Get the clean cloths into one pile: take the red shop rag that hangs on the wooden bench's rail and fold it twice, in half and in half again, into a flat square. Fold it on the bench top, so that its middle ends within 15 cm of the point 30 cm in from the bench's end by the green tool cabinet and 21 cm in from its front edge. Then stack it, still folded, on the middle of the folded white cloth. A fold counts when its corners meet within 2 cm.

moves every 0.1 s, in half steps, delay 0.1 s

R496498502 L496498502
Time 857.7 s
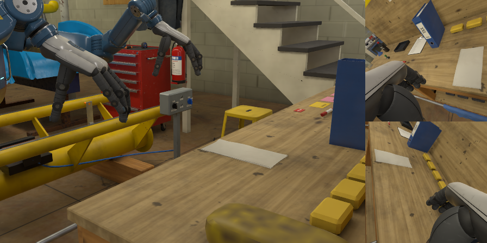C515 R441556474500600500600500510136t521485675i530648677m506649678r482650673l460647646e335544404 L493551618500600501401500489136t522515675i530351677m506351678r482350673l460353646e403537698

R495502506500502500500t500503501i500497501m500496500r500496500l500497501 L494502498500502500500t500497501i500503501m500504500r500504500l500503501
R492510514500504497500t500507501i500493501m500493500r500493500l500495503 L490510493498506499500t500493501i500507501m500507500r500507500l500505503
R487522528498508496500t500510501i500490501m500490500r500490500l500493504 L482526484498512496500t500490501i500510501m500510500r500510500l500507504
R482536542498512496500t500511500i500490500m500489500r500490500 L473540473499520494500t500489500i500510500m500511500r500510500l500506503
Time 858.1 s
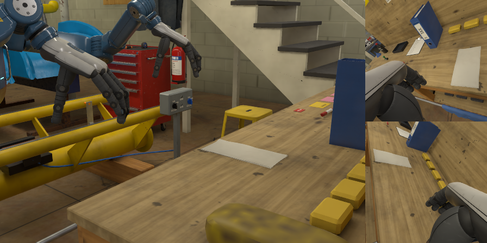C515 R440558476501600500600499507132t521490677i530642678m506644678r482644673l460644648e335544404 L492553616501600500400501492132t522510677i530357678m506356678r482356673l460356648e402538699

R480544552499516494500t500510500i500490500m500489500r500489500l501494503 L464550464496526495500t500490500i500510500m500511500r500511500l500506503
R477550560499518492500t500510500i500490500m500489500r500489500l501494503 L460558459495528494500t500490500i500510500m500511500r500511500l500506503
R486548554499516492500t500510500i500490500m500489500r500489500l500492503e525502506 L462556463496526495500t500490500i500510500m500511500r500511500l500506503
R504540540499514494500t500511500i500490500m500489500r500490500l500491503e542540520 L468546469496522495500t500489500i500510500m500511500r500511500l501507503
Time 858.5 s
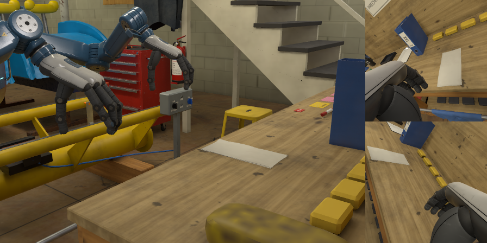C515 R437568487506600498600494495105t521503677i530629678m506630678r482630673l461635652e336543404 L485565608505600499401505512105t522497677i530371678m506370678r482370673l460365652e398547702

R518534530500512497500t500511500i500489500m500489500r500490500l500493503e551566529 L475538472496518495500t499489500i500511500m500511500r500511500l501508503
R521536535501512496500t500506500i500498500m500499500r500495500l500493502e555576540 L474540471495518496500t500494500i500502500m500501500r500505500l500509502
R522546548499514494500t500499500i500501500m500499500r500499500l500496501 L467550464495524496500t500501500i500499500m500501500r500501500l500506501
R519552563497516493500t500501500i500499500m500498500r500498500l500495500e570588560 L459558461495528494500t501500500i500501500m500502500r500502500l500499500e475538511
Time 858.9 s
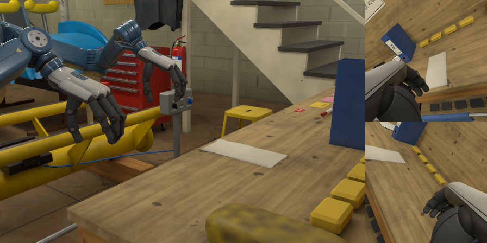C515 R441577494509600497598491484085t521514677i530620678m506621678r482620673l461625655e345554410 L479574600508600496404509527085t521486677i530380678m506379678r482381673l461376656e394554703

R512554573497518493500t500503500i500499500m500499500l500496500e570588570 L458562460496530492500t500499500i500501500m500501500l500500499
R501554577499520492500t501517499i500492499m500497499 L459562458495530494500t500484500i500507500m500503500l500504500
R490556582499520492500t500501500i500499500m500498500l500499500 L460562456495530494500t500498500i500501500l500502500
R485550573497516493500t500503500i500498500 L464552462495526494500t500497500i500502500l500502500
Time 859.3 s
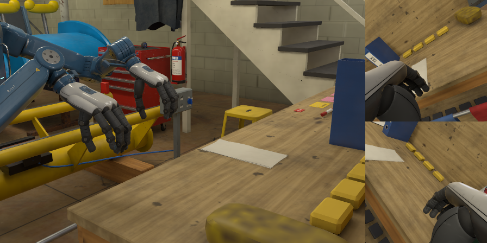C515 R443590509514599494594485470074t522522676i530616678m506618677r482618673l461620655e359573425 L471588590512599492413514548076t522480677i530383678m506382678r482382673l461378655e389562705

R485532548498510496500t499493500 L475534477495516496500t500506500
R487516525498504499500 L485518489496508499500
R488512516500504500500 L490512493497506498500
R490512517500504500500 L491512491498506499500
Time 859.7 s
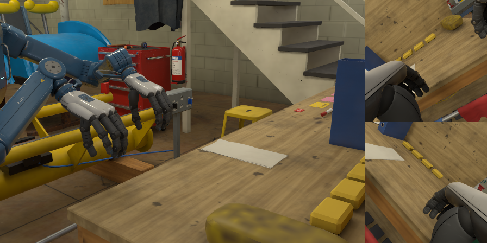C515 R440596518516598492591482463079t521517676i530617678m506617678r482618673l461620655e364585437 L467595585513598489420517557079t522483677i530383678m506383678r482383673l461380655e385567706

R489512519498504499500 L491512491498506499500
R489510519498504499500 L490512493498506499500
R491508523e524492508 L489512492498506499500
R490508525500502500500e550446482 L489510492498508499500
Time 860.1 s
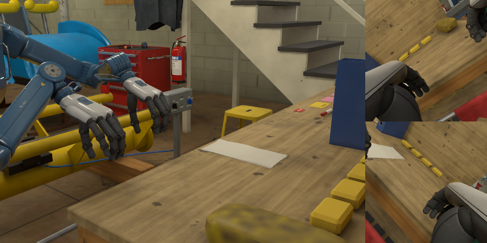C515 R438599522517598491590481460079t521516676i530617678m506617678r482618673l461620655e365589441 L466599583514598487423519561080t521484677i530383678m506383678r482383673l461380655e384569706

R489510519500504500500e563414467 L489512492498508499500
R488510516e564408470 L490512493498506499500
R487508515502502501500e560410479 L492508494500504497500
R486508509502504501500e555414485 L492508494500504497500
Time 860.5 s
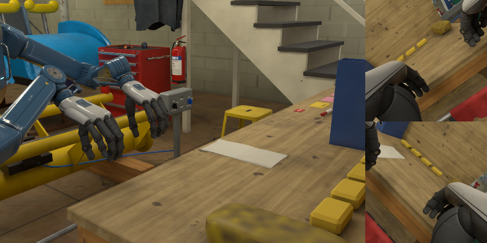C515 R437602526519598490588479458079t521516676i530617678m506617678r482618673l461620655e377574437 L464602581514598486426520565080t522484677i530383678m506383678r482383673l461380655e383570706

R486508509e552418493 L490508493498506499500
R486508512500502503500e553424501 L490510493498506499500
R487506511499504502500e553428506 L492508494498504499500
R486508512e549434513 L492508494498504499500
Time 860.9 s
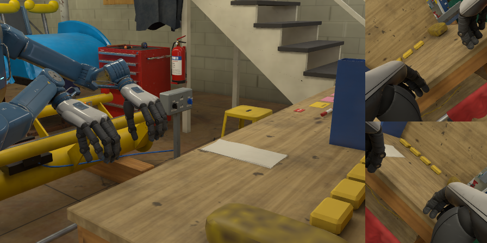C515 R434604528520598490587478456079t521516676i530617678m506617678r482618673l461620655e389558435 L462604579515598485429521568080t522484677i530383678m506383678r482383673l461380655e383571705

R487508515500502503500e548438519 L492508494498506499500
R486508512500504503500e548438522 L490512493498506499500
R482510512500506500500e555428533 L489514492498506499500
R479512515498506499500e560430540 L487514491500508497500
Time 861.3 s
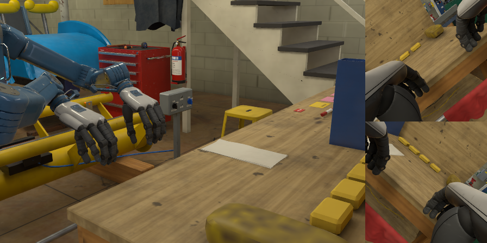C515 R432607530520597490585478453079t521516676i530617678m506617678r482618673l461620655e399544439 L461607577515598484432522570080t522484677i530383678m506383678r482383673l461380655e382573705

R486504509e538456530 L492506494
L496500499
hold
L497496500
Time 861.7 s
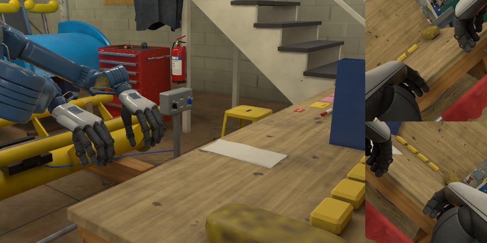C515 R429608532520597489584477451079t521516676i530617678m506617678r482618673l461620655e407535445 L460608576515598484435522572080t522484677i530383678m506383678r482383673l461380655e382573705

hold
hold
R498498503 L496496502
R496496505
hold
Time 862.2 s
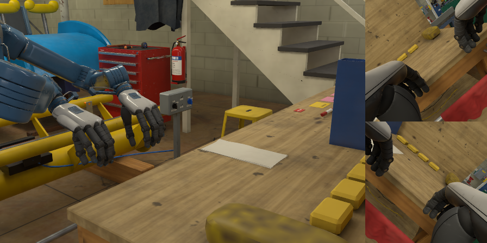C515 R429608532520597489584477451079t521516676i530617678m506617678r482618673l461620655e407535445 L460608576515597484435522572080t522484677i530383678m506383678r482383673l461380655e382573705

hold
R498500499t500501500 L498500499
R500510497500500503500t500505500i500496500m500496500r500496500l500497500 L501510496t500496500i500503500m500504500r500504500l500503500
R504522495500502503500t500508500i500493500m500493500r500493500l500493500e496502495 L504522491500498503500t500493500i500507500m500507500r500507500l500507500
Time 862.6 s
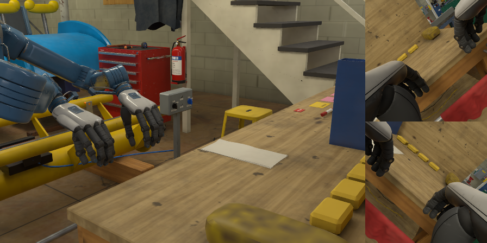C515 R429608532520597489584477451079t521516676i530616678m506617678r482618673l461620655e407535445 L460608575515597484435522572080t522484677i530383678m506383678r482383673l461380655e382574705

R510542490503504502500t500510500i500490500m500490500r500490500l500491500e491506491 L511542481502496504500t500490500i500510500m500510500r500510500l500509500
R516560484504504505500t500511500i500489500m500489500r500489500l500490500 L517560473505496504500t500489500i500511500m500511500r500511500l500510500
R517570480504506505500t500510500i500489500m500489500r500489500l500490500 L519572467505496504500t500490500i500511500m500511500r500511500l500510500
R518572478504506505500t500509500i500489500m500489500r500489500l500489500e482524487 L520574465505494504500t500490500i500511500m500511500r500511500l500511500e513526448
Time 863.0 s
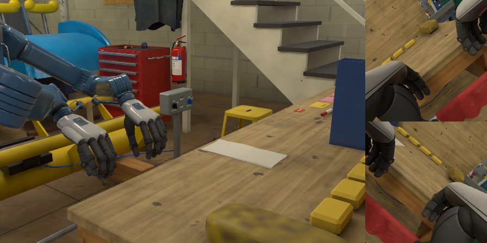C515 R432619529516598490584481449055t521528676i530604678m506605678r482606673l461609655e405537443 L463619571512598486432518571056t522472677i530395678m506395678r482395673l461391655e383577699

R516570482505506504500t500508500i500495500m500495500r500495500l500496500e485520489 L519570470506494502500t500491500i500506500m500505500r500505500l500504500
R513566485505504504500t500502500i500496500m500496500r500495500l500496500e488520496 L516566474504496501500t500497500i500505500m500505500r500504500l500504500
R510556490t500502500l500497500e493518500 L512556484t500501500i500502500m500501500l500503500
R507548493500502500500i500497500r500498500 L507550490501498498500t500496499i500504499m500503500
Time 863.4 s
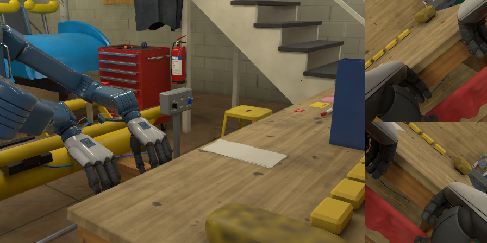C515 R436635525511599492582486445039t521536676i530596678m506596678r482597673l461601655e402542441 L468635565509599490429513570039t522464677i530404678m506404678r482403673l461399655e386582689

R504540495t501508499i500495499m500497499 L504542495t500498500i500501500m500501500l500501500
R502534497t500501500i501500500m500499500 L502536497t500497499i500502499
R501526498i500501500 L501526498t499500500i500499500
R501516498t499497501 L500516500
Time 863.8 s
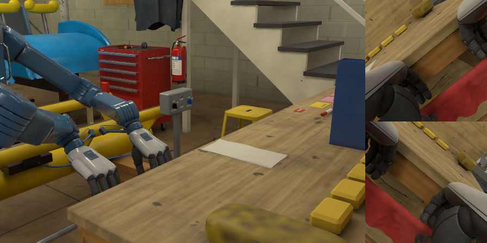C515 R437644524511599491582486445033t522540676i530593678m506594678r482596673l461599655e401546442 L469644563509599491429513569035t522462676i530406678m506405678r483404673l461401655e385586685

R500506500i500501500m500501500
L499498502
hold
hold
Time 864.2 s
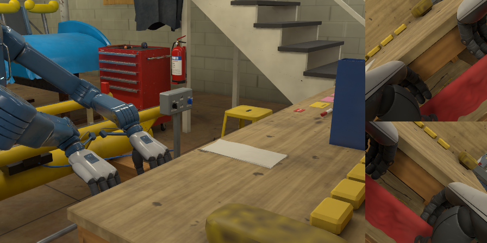C515 R438646524511599492582486445037t521537677i530595678m506595678r482596673l461599655e401547442 L469646563510599491429513569036t521462676i530405678m506405678r483404673l461401655e384587684

L499498502
hold
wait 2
Rt500503500i500498500m500498500r500498500l500497500 Lt500499500i500501500m500502500r500502500l500502500
Rt500506500i500495500m500495500r500495500l500494500 Lt500496500i500504500m500505500r500505500l500505500
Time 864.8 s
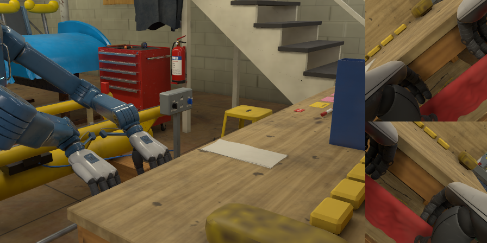C515 R438646524512599492582486445037t521537677i530595678m506595678r482596673l461598655e400547442 L469646563510599491429514569036t521462676i530405678m506405678r483404673l461401655e384587684

Rt500506500r500495500 Lt500496500m500505500
Rt500505500i500494500m500495500r500495500l501494500 Lt500496500i500504500m500505500r500505500l500505500
Rt500505500i500493500m500495500r500495500l501494500 Lt500496500i500504500m500505500r500505500l500505500
Rt500505500i500493500m500495500r500495500l500494500 Li500504500m500505500r500505500l500505500
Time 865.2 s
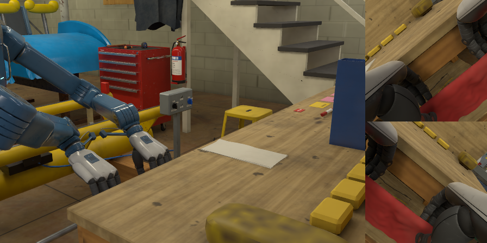C515 R438646524512599492582486444026t521544677i530592679m506591678r482590673l461591655e400547442 L469646563510599491429514569026t521458676i530410678m506411678r483410673l461407655e384587684

Rt500505500i499498499m500494500r500495500l500494500 Lt500497500i500504500m500505500r500505500l500505500
Rt500505500m500493499r500495500l500494500 Lt500496500i500504500m500505500r500505500l500505500
Rt500505500m500496499r500494500l500494500 Li500505500m500506499r500505500l500506500
Rt500505499m500497498r500494499l500494500 Lt500496500i500506500m500507499r500505500l500506500
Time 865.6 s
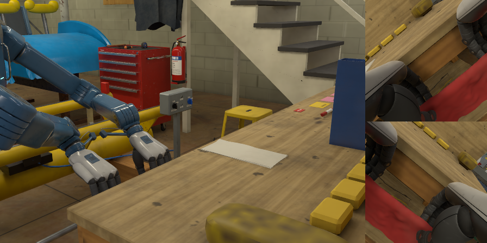C515 R438646523512599491582485445018t522550677i530591679m505588680r482585673l461583655e400547442 L470646563510599491429514569018t521453676i530413678m506415679r483416673l461413655e384587684

Rt500506499r500498499l500494500 Lt500495500i500507500m500502499r500505500l500506500
Rt500506499l500494500 Li500505499r500506499l500506500
Rt500503499i500497499r500497499l500507500 Lt500496499i500506498m500505498r500507499
Rt500507498i500495499m500494498 Lt500491497i500508497m500507498r500503499
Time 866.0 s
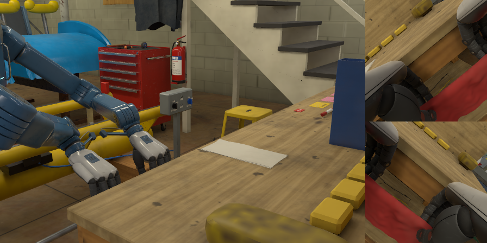C515 R438646523512599491582485445018t522552677i529592679m505589679r482586674l461576656e401547442 L470646563510599491429514569017t521453678i530414680m506416679r482418674l461421655e384587684

Rt500509497i500493499l500508499 Lt501489497i500509497r501504498
Lr501505498
Lr501504498
Ri500494498m501494498
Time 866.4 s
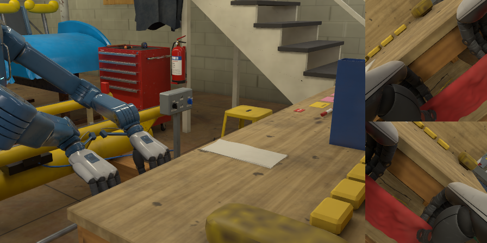C515 R438646523512599491582485445017t521552677i530591679m505589679r481585674l461585655e401547442 L470646563510599491429514569016t522453677i531415679m505417679r482419674l461422655e384587684

hold
R495496504 L495496504r500503499
R495494504 L495494504
R495492504 L495492504
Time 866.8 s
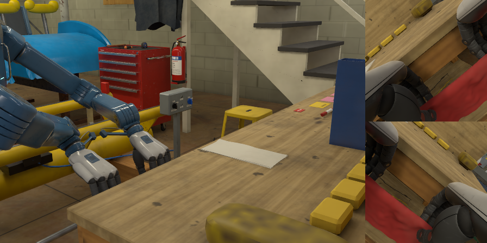C515 R438646523512599491582486445017t521552677i530591679m506589679r481585674l461585655e400547442 L470646563510599491429514569017t522453677i531414679m505416680r482418674l461422655e384587684

R495490504 L495490504
Rr501497499 L495490504r501504498
R495492504r501497499 L495490504
R496494502e504492501 L496490502
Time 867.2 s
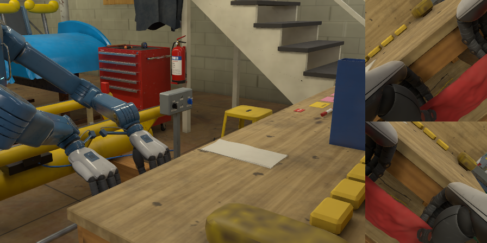C515 R438644524512599491582485445014t521554676i530590678m506588679r482583673l461585655e400547442 L470645563510599491429514569016t522453677i531414679m505416680r482419673l461422655e384587684

R496494502 L496490502r500502499
L498494503
R498496503 L498496503t500493498
R499494502 L498496503t500492498
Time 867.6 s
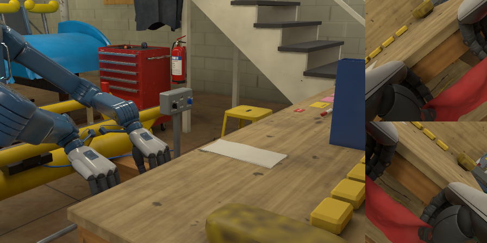C515 R438643524512599492582485445008t521558675i530588678m506586678r483581672l461585655e401546442 L469643563510599490429514569010t522450676i530418678m506419678r482422672l461422655e384586685

R498494503 L498498503i499505499
R496492502 L498498503
R499492502 L498496503
R499492502 L496496502i500503499m500502500l500501500
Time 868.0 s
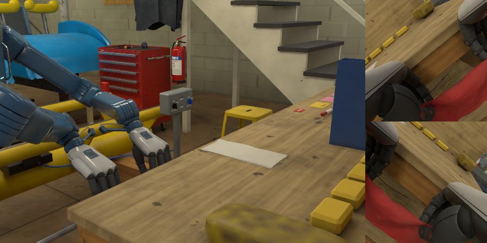C515 R437642524512599492582486445003t522560674i530585677m506584677r483581672l461585655e401545442 L469642563510599491429514569002t522445675i530422677m506422677r482422672l461422655e385586685

R499492502 L497496500t500497499
R497492500l500499500 L499494502
R497492500 L499492502i500502500l500501500
R499494502 L499492502
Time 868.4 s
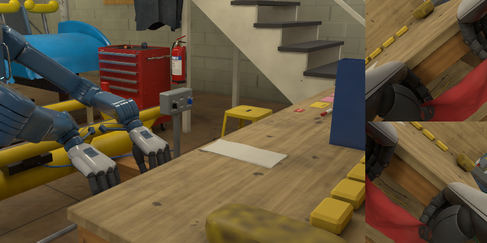C515 R437641524512599492582486445003t522560674i530585677m506583677r483581672l460585655e401545441 L469641563510599491429514569000t522444675i530423677m506424677r482422672l461423655e385585685

R499494502 L497492500m500501500
R499492502 L497492500l500501500
R499490502t500494502i500502501r500499500l500499500 L499492502i500503499
R497488500t500497502i500499501m500496500r500496500l500496500 L498488503
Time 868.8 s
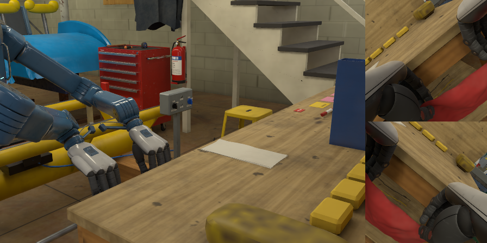C515 R438640524512599492582486445003t522560674i530585677m506583677r483581672l460584655e401544441 L469640563510599491429514569000t522444675i530423678m506425677r482422672l461424655e385585685

R497484500t500498502i500498501m500496501r500496500 L496482502t500497499
R499470502t500502501i500496501m500496501r500495500l501496500e504484498 L497470500
R499454502t500503500i500495500m500496500r500496500l501496500e503476492 L499454502
R499438502500500500500i500494500m500494500e501470491 L499438502
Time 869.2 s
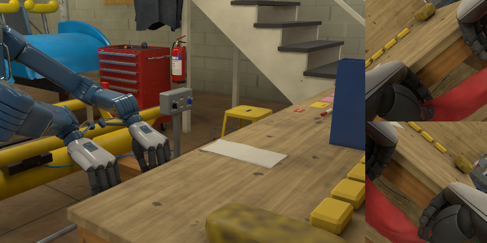C515 R438635524512599492582486445002t521558677i530584679m506579678r483576673l461580655e401543440 L469635563510599491429514569000t522443675i530423677m506425677r482422672l461425655e386584686

R496454502i500493500 L497452500t500497500
Ri500494500
Ri500498499
Rt500505498i500497498m500498499 Lm500501500l500501500
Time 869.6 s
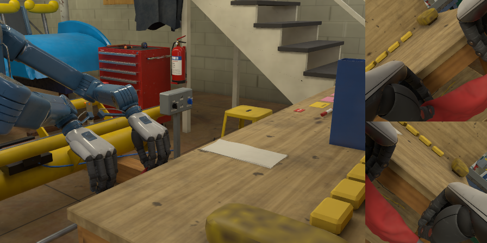C515 R437628524512599492582486444000t521559677i530577679m506574678r483574672l461577655e400538439 L469628563510599491429514569000t522443675i530423678m506425677r482422672l461425655e388581687

R499498502t501508498i500496498 Lt500497499i499504499m500502500
Rt500506498i500496499
Rt500503499i500498499 Ll500501500
Lt501496499
Li500504499
hold
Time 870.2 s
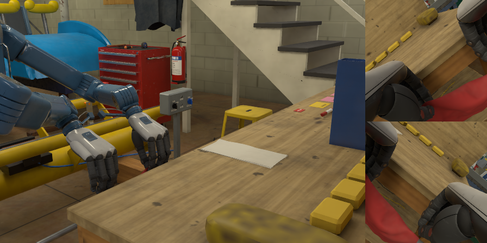C515 R437628524512599492582486444000t521561676i530577678m506573678r483574672l461577655e400538439 L469628563510599491429514569000t521443676i529423678m506426677r482422672l461426655e388581686

hold
Lt501495499i500505499l500501500
Lm500501500
Rt500502500i500498500m500500499r500501500 Lt501493498i500506498m500502499
Rt500494500i500504500m500507500r499507501l499507501 L499502502t501489497i499508497m500503499
R500498503t500483501i500512501m500516501r500515500l500512501 L499508502
R501498506t500478501i500516500m500513499r500520500l500518500 L497514500
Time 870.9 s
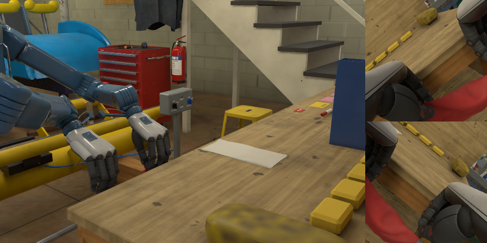C515 R437628524512599492582486444000t521560676i530578678m506574677r482576673l461578655e400538439 L469628563510599491429514569000t521443676i530424678m506428677r482422672l461427655e388581686

R501498506t500483500i500514500m500515500 L497518500t501489496m500503499
R504502505l500510500 L499522502
R504508505 L499524502
R503514507t500499500 L497524500
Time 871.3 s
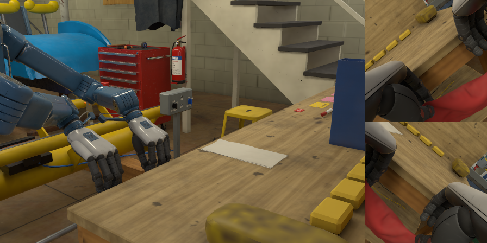C515 R438628525511599492582486445034t521539676i530594678m506593678r482595673l461596655e401539440 L469633563510599491429513569000t521443676i530424678m505428677r482422672l461427655e387582686

R501520506 L499520502
R500526503 L499512502
R500528503 L499506502
R499532502e504512508 L497502500
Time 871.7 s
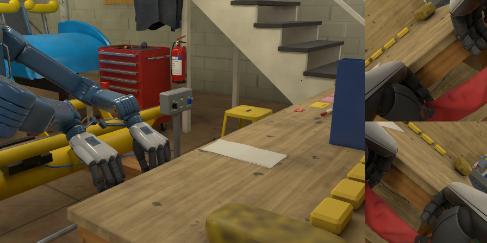C515 R439633525511599492582486445036t521538676i530595678m506595678r482596673l461599655e402542441 L470637563510599491429513569000t521443676i530424678m505428677r482422672l461427655e386584685

R497532500e504510508
R499530502
R498528503
R496526502
